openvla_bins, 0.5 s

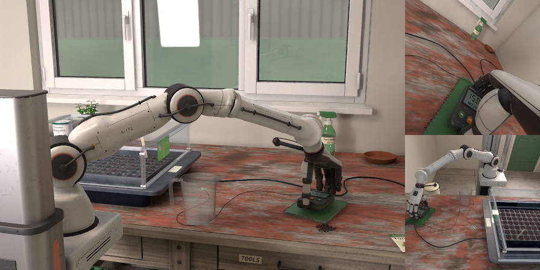R 383 208 1678, 1 98 22, 56 -18 81, 123, tips 22 -5 177, 30 138 178, 6 139 178, -18 139 172, -39 132 153. Camera 628, -1 -98 -22

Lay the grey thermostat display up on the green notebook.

128 135 130 128 128 128 202 128 128 128 128 128 128 128 128 128 128 128 128 128 128 128
